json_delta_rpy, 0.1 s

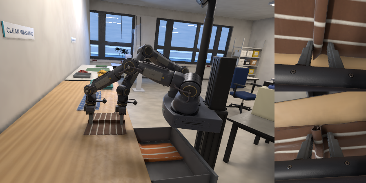R 454 82 818, 1 1 -100, -28 96 0, 29. L 650 133 818, 0 0 -100, -28 96 0, 28. Base. Camera 252 1026 1318, 11 -96 -28, -99 -13 7

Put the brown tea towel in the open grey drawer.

{"right": {"position": {"x": -0.2, "y": -0.2, "z": -1.3}}, "left": {"position": {"x": -0.1, "y": 0.1, "z": -1.6}}}
